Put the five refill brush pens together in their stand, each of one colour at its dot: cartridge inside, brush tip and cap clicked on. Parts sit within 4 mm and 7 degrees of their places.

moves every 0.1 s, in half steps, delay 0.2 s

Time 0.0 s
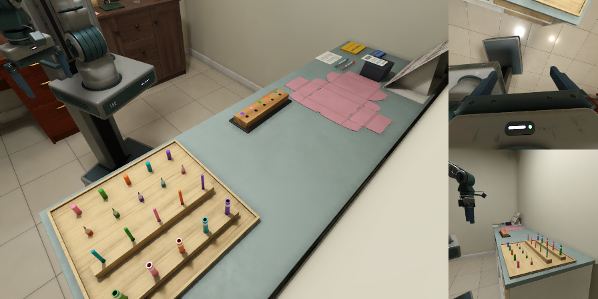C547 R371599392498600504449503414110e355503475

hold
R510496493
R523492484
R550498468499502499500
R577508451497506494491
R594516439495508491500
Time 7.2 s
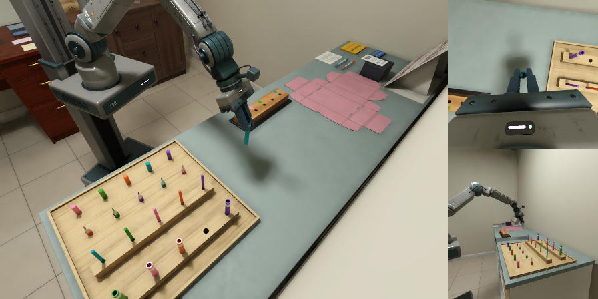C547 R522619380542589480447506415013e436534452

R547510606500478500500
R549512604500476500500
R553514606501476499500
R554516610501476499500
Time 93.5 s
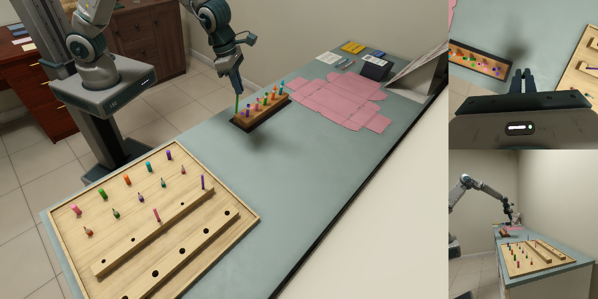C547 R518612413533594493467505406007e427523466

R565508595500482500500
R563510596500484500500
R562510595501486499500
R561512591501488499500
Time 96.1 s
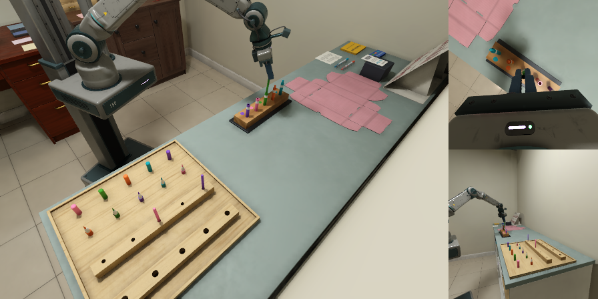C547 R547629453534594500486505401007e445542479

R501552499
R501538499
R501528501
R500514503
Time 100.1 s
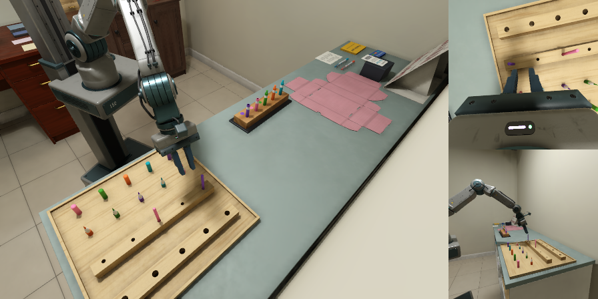C547 R468635340522594474415505447023e426536430

R446504420500508500500e487530450
R458510436
R472514458
R484516474
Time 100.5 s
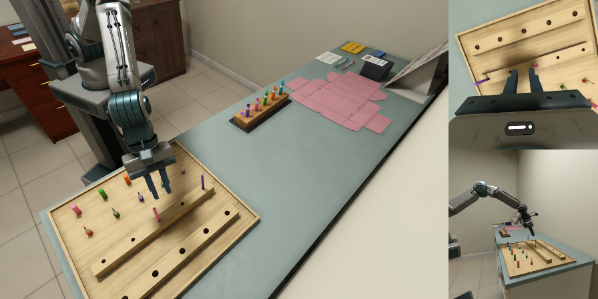C547 R455635322520594473411505454023e423542419

R495510488
hold
hold
hold
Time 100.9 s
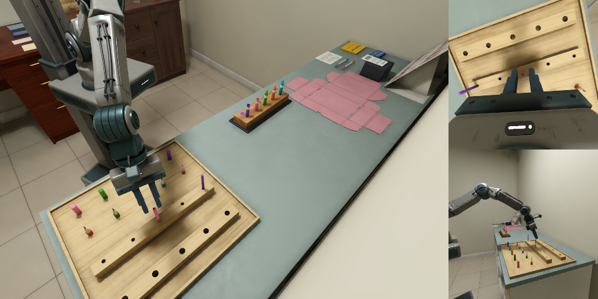C547 R452638317520594473411505454023e422544415

hold
R501512501
R503524500
R504528499
R504520499
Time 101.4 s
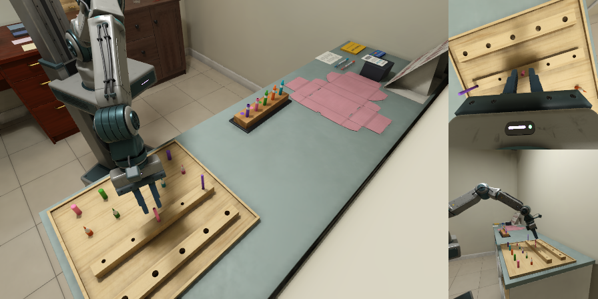C547 R452640317520594472412505454023e422545415

R503510500
R500504500
hold
R500500500500502500478
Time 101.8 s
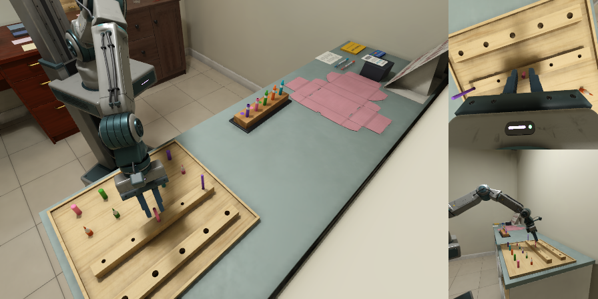C547 R453643317520594472411505454023e423547414

hold
R500500500500500500500
hold
R500498500
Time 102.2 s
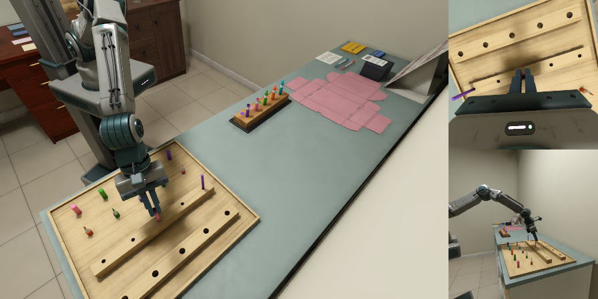C547 R453643317520594472411505454007e423547414

R501484501
R503468500
R501460501
R499462501
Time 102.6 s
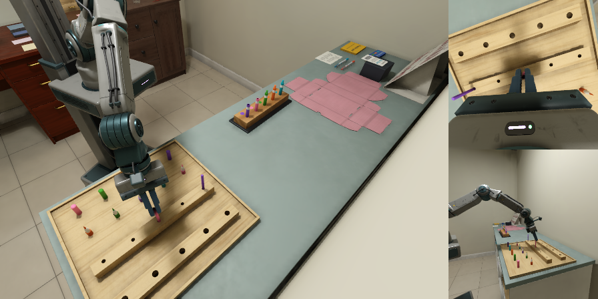C547 R453641317520594472411505454007e423546415

R499476501
hold
hold
hold
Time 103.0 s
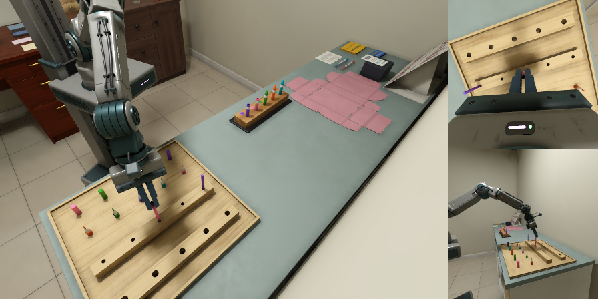C547 R453635317520594472411505454007e422544416

R502478509
R510456523
R530446551500496500500
R549452575500490500500
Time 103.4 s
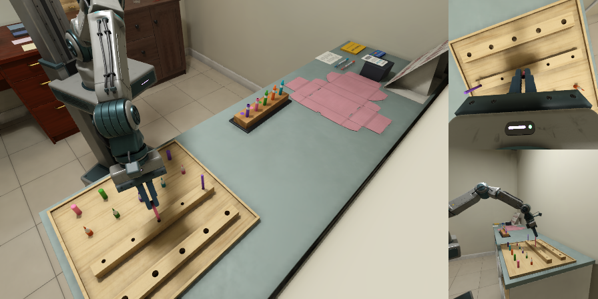C547 R454632318520594472411505454007e422541419

R558464591500486500500
R560472599501484501500e512462570
R562480603501482501500
R564486604500478500500
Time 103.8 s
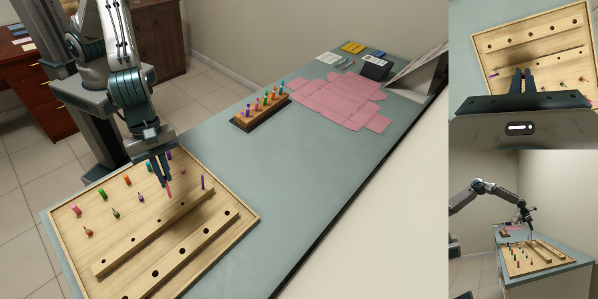C547 R466622336522594474416505446007e423532432

R565490601500476500500
R565492598500476500500
R563494597500476500500
R560494596500474500500
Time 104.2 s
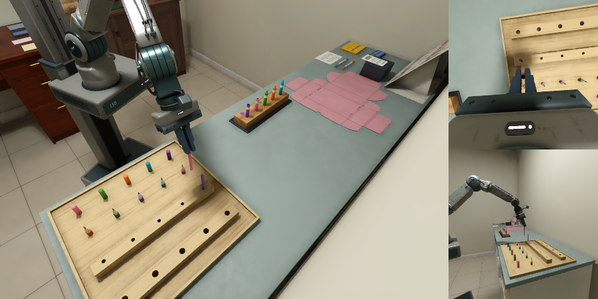C547 R480620357526594478426505433007e424526444

R559492598501474501500
R559492601501474501500
R562492603501472499500e504492543
R563492605501472499500e505494541
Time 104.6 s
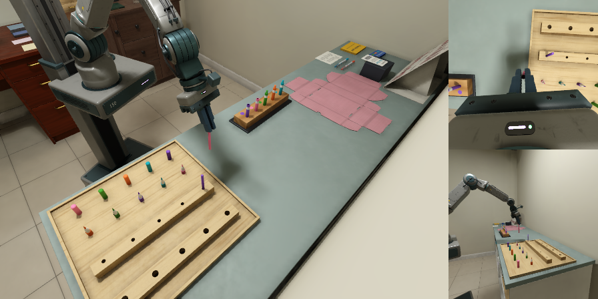C547 R494619378529594483440504420007e424523452

R563492605500474500500
R564490604500474500500
R567488604500476500500
R570488604500478500500
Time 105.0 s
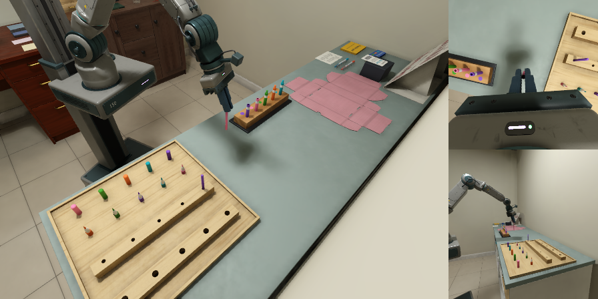C547 R508617399532594489457505410007e425522460

R569492602500478500500
R566492599501480499500
R559496598501482499500
R556502598500484500500
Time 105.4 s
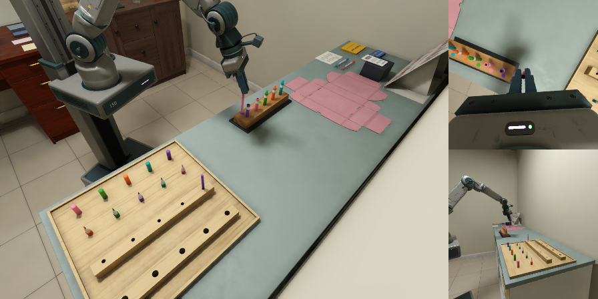C547 R524614421534594495471505404007e429525467

R551504586500490500500
R542506567500494500500
R528508542
R517510525
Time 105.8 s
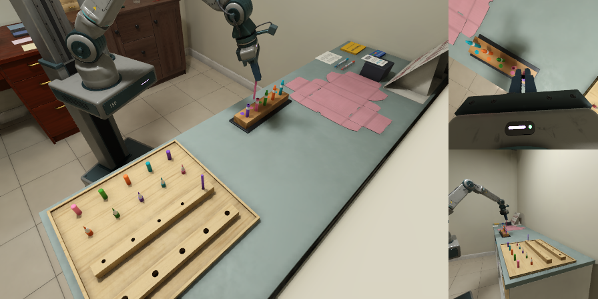C547 R534615437534594497479505402007e434529473

R507508510
Re502504509
R500500500
hold
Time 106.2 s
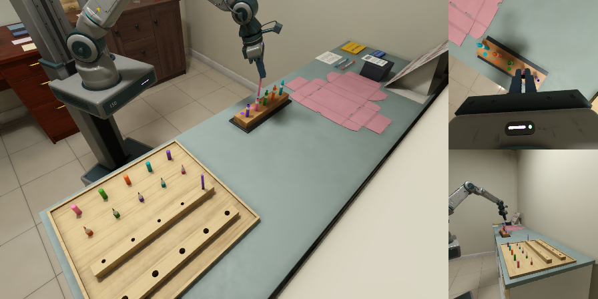C547 R537617442534594498480505402007e436531475

R499502499
R499512499
R499522501
R499526501
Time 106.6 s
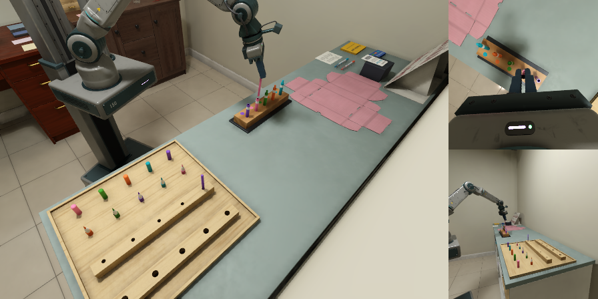C547 R537617442534594498480505402007e436531475

R499520501
R500510500
hold
hold
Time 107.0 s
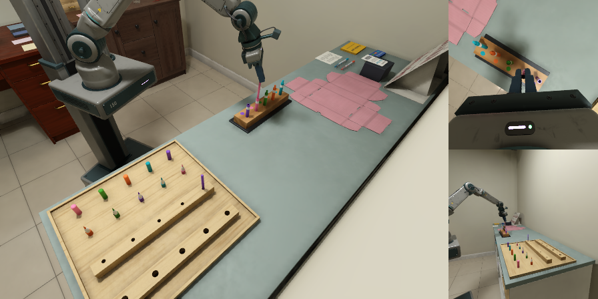C547 R537622442534594498480505402007e437532475

hold
R500516500
R499534501
R500552500
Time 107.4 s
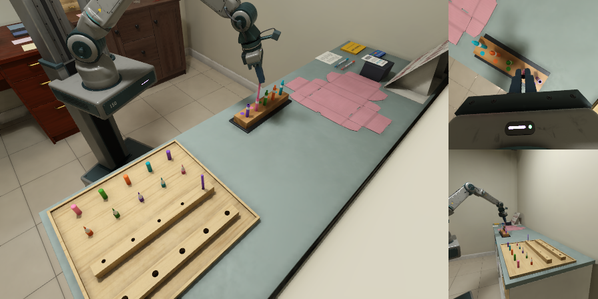C547 R537623442534594498480505402007e438532475

R503558500
R504558499
R503554500
R500540500
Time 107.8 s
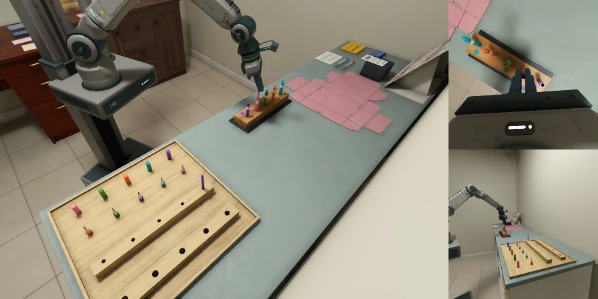C547 R537635442534594498480505402007e441537474

R497528500
R496514498
R499504499500500500516
hold
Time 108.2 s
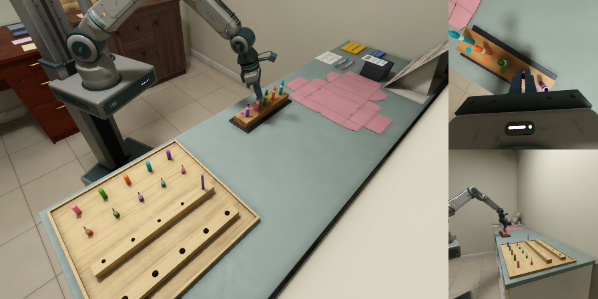C547 R537641442534594498480505402007e443539474

hold
hold
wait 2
R499482499
R497464494
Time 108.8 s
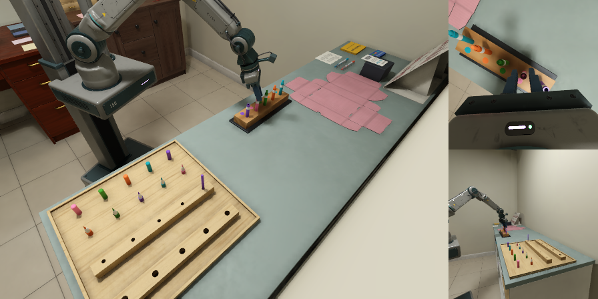C547 R537641442534594498480505402023e443539474

R486460475500502500500
R474470451500506500500
R463482423500510500500
R454494407500514500500
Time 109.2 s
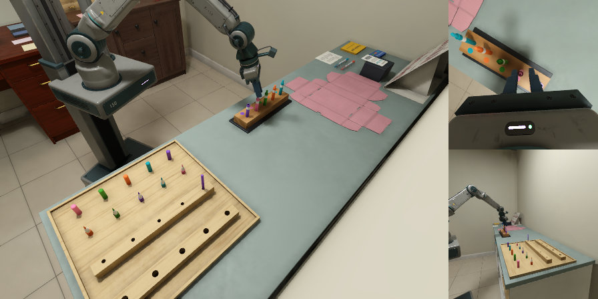C547 R533634435534594497477505403023e440535472

R450500400500516500500
R448502398500520500500e488490465
R448500398500522500500e489492470
R448500401500524500500
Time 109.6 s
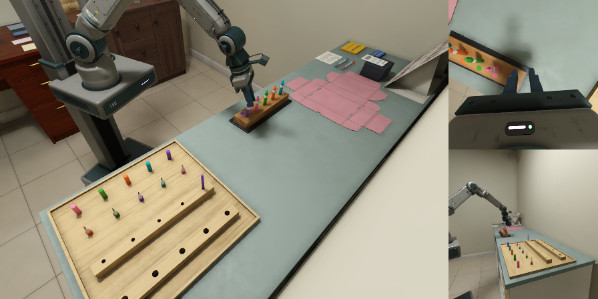C547 R523634417533594493466505406023e436532464

R448502398500524500500
R451502399500524500500
R451504399500526500500
R450506397500526500500
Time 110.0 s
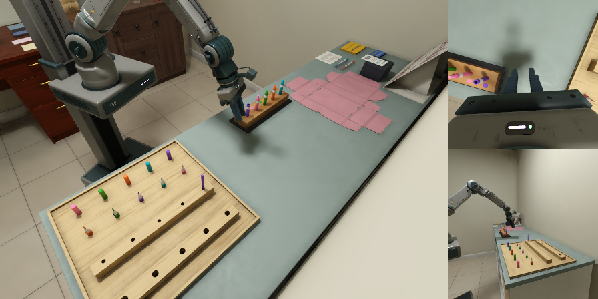C547 R510634393532594487449505414023e434531456

R448506396499524501500
R448504396499524501500
R447500397500522500500
R446500395500520500500e497518455
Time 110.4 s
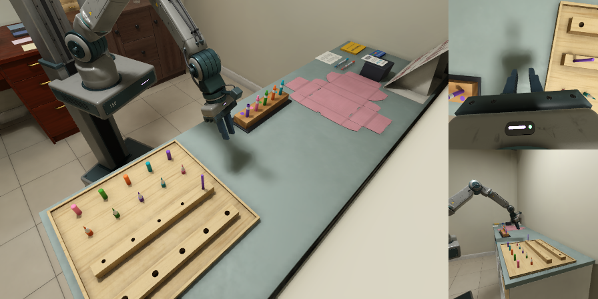C547 R500635374529594482436505424023e433533447

R451500396500518500500e499522455
R456504404500516500500
R463506420500512500500
R468510438
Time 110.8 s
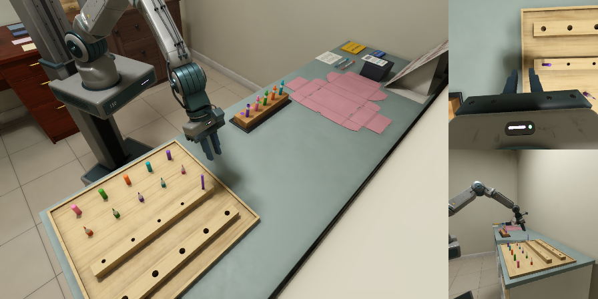C547 R488636351526594478425505434023e432537437

R478512461499502499500
R487512477
R493508490
hold
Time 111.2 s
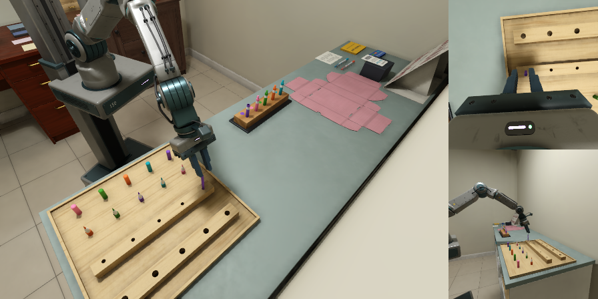C547 R484638344526594478424505435023e431540430

hold
hold
R499514501
R498528504
R500530503
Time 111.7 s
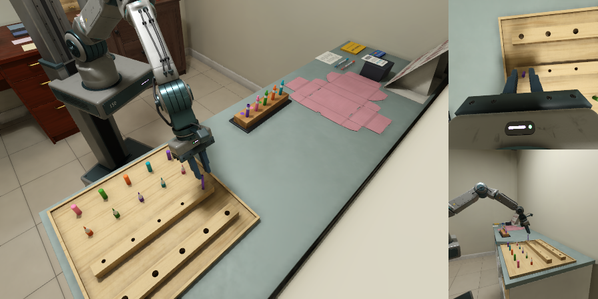C547 R483638343526594477424505435023e431541430

R503520500
R500510500
R500504500
hold
